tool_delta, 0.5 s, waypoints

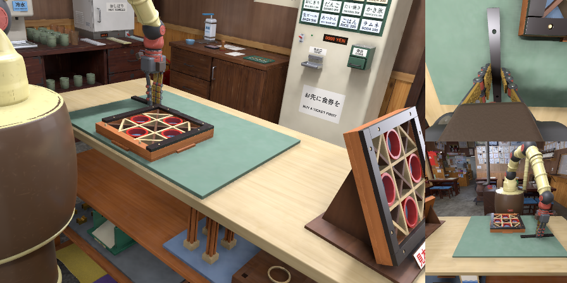R -200 473 1370, 1 100 -1, -59 0 -81, 23. Base. Camera 507, 4 42 91, 100 -8 0

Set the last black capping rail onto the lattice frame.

R503505459500500500492
